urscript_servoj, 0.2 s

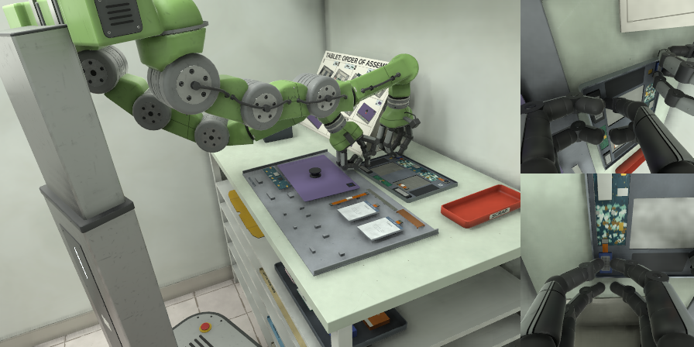R joints 12 60 10 25 147 114 -27, 703 -302 23, 5 8 -100, -93 37 -2, 6, tips 19 -11 147, 18 11 146, -18 11 147, -18 -11 146. L joints -43 43 4 61 154 90 -16, 586 -280 19, 38 -37 -85, 73 -44 52, 0, tips 0 0 147, 18 -11 108, -18 -11 108, -18 11 109. Torso joints 642. Base. Camera -306 -848 540, 58 68 -45, 72 -68 -12
servoj([0.2024, 1.0536, 0.1714, 0.4364, 2.5742, 1.9928, -0.4705]) # right
rq_move(242) # right
set_thumb([0.019, -0.011, 0.147]) # right
set_index([0.018, 0.011, 0.146]) # right
set_middle([-0.018, 0.011, 0.147]) # right
set_ring([-0.018, -0.011, 0.146]) # right
servoj([-0.7498, 0.7445, 0.0671, 1.0633, 2.6964, 1.5666, -0.2862]) # left
rq_move(255) # left
set_thumb([0.000, 0.000, 0.147]) # left
set_index([0.018, -0.011, 0.108]) # left
set_middle([-0.018, -0.011, 0.108]) # left
set_ring([-0.018, 0.011, 0.109]) # left
set_torso([0.642])
set_base([0.000, 0.000, 0.0000])

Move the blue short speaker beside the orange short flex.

servoj([0.2034, 1.0752, 0.1485, 0.4236, 2.5855, 1.9779, -0.4650]) # right
rq_move(238) # right
set_thumb([0.019, -0.013, 0.148]) # right
set_index([0.018, 0.011, 0.147]) # right
set_ring([-0.018, -0.012, 0.147]) # right
servoj([-0.7486, 0.7576, 0.0454, 1.0273, 2.7069, 1.5454, -0.2771]) # left
set_thumb([0.004, -0.006, 0.145]) # left
set_index([0.018, -0.012, 0.108]) # left
set_torso([0.641])
set_base([0.000, 0.000, -0.0001])
